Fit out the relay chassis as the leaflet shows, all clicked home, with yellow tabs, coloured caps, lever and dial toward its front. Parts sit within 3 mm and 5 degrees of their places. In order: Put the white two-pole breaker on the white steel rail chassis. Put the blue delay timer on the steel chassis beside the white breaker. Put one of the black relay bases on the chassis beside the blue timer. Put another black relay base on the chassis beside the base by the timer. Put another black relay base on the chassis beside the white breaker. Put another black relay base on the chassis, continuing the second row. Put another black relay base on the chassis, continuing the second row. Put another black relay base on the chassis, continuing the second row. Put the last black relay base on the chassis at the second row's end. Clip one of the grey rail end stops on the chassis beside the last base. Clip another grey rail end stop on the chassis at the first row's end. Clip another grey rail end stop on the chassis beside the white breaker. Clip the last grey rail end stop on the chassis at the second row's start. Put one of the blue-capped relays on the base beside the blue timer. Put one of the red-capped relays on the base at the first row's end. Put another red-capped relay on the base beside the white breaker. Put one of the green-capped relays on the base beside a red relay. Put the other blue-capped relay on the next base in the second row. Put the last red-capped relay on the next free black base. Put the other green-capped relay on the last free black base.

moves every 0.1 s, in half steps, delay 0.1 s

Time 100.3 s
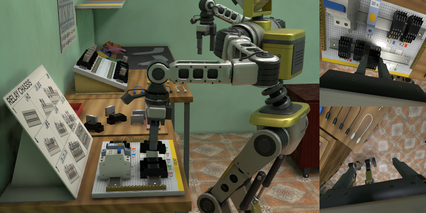C515 R557569754500600500557500582110e619544776 L494603534492600500495500600028e571548538

L503520501
L501512502
L499506503
hold
hold
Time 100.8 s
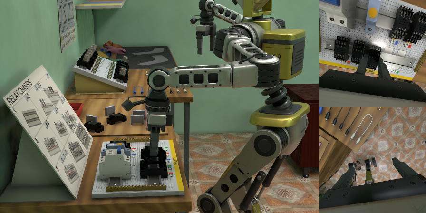C515 R557569754500600500557500582110e619544776 L495606534491600500495500600028e571548538

L500500500
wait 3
L498506501500502500500
L498512501
L496508502
L496502500
L496504502502500495500
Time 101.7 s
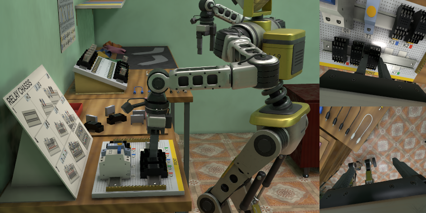C515 R557569754500600500557500582110e619544776 L494608534492600500496500600028e570548538

L498508501501500488500
L498510501499500489500
L500510500499500494500e488504499
L501510502501500497500e491508500
L501512502
